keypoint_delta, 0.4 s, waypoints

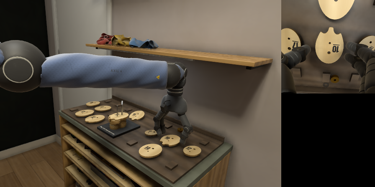R 145 391 748, 2 100 1, -72 1 69, 83, tips 0 -53 176, 15 52 178, -15 52 178. Base. Camera 441, 1 28 96, 100 -4 0

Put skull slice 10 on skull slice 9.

R497507502504500496497500502t500500500i500500500m500500500 B500500500
